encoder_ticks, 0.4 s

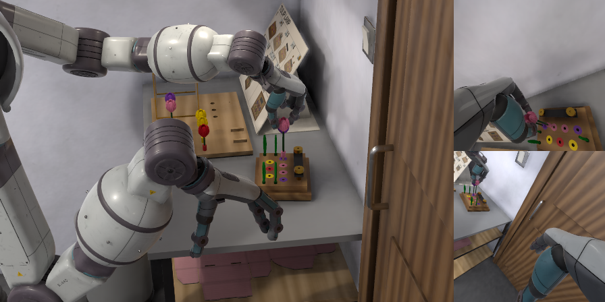R joints 17 1 38 141 21 -114 -24, 419 -406 258, 0 0 -100, 100 0 0, 119, tips 21 -13 152, 30 130 154, 6 130 155. L joints 63 25 -59 87 19 -84 49, 801 99 176, -1 20 -98, -100 -7 0, 12, tips 21 -35 153, 23 -79 154, 9 -55 79. Torso joints 553. Base. Camera -42 -1424 1068, 36 80 -49, 90 -42 -3
2237,2062,2482,3648,2291,747,1771,119,21,-13,152,30,130,154,6,130,155,2762,2331,1378,3041,2267,1087,2604,12,21,-35,153,23,-79,154,9,-55,79,553,0,0,2048

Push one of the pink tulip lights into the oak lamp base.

2236,2062,2482,3648,2291,747,1770,119,21,-13,152,30,130,154,6,130,155,2758,2333,1378,3042,2263,1094,2607,0,23,-44,151,24,-71,152,9,-55,79,553,0,0,2048
